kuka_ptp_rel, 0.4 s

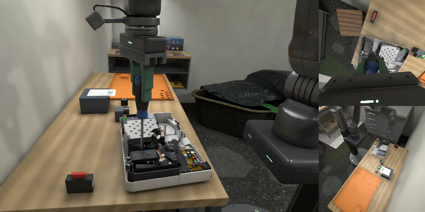R joints -21 34 73 0 74 -10, 576 124 231, -1 -1 -100, 51 -86 0, 33. Torso joints 490. Camera 566 523 379, -7 -91 -41, -100 6 5

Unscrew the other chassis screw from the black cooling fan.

PTP_REL {A1 0.02, A2 -0.37, A3 -0.53, A4 0.00, A5 0.89, A6 -0.03}
GRIP(0.4)
